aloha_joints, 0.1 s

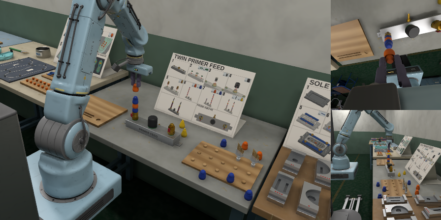R joints -10 21 4 109 -17 58 -1, 503 101 210, 0 0 -100, -1 -100 0, 17. Torso joints 507. Base. Camera -342 -562 662, 76 45 -47, 54 -84 7
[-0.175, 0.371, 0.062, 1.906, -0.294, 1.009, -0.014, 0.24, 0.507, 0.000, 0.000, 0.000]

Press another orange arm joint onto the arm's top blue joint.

[-0.175, 0.372, 0.061, 1.907, -0.294, 1.006, -0.013, 0.11, 0.507, 0.000, 0.000, 0.000]
